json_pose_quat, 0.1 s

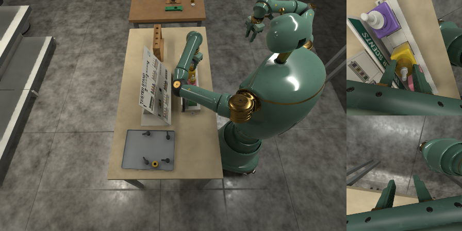R 361 -314 222, 0 0 -100, -94 35 0, 40. L 506 63 152, 0 0 -100, -100 -9 0, 34. Base. Camera -18 704 1071, 34 -30 -89, -70 -71 -3
{"right": {"position": [0.361, -0.314, 0.222], "rotation": [0.001, 0.570, -0.822, -0.002], "gripper": 0.040}, "left": {"position": [0.506, 0.063, 0.152], "rotation": [0.001, 0.739, -0.674, -0.002], "gripper": 0.034}, "base": [0.000, 0.000, 0.000]}

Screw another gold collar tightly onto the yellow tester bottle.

{"right": {"position": [0.361, -0.314, 0.223]}, "left": {"position": [0.506, 0.062, 0.152], "rotation": [-0.003, 0.572, -0.820, -0.002], "gripper": 0.030}}
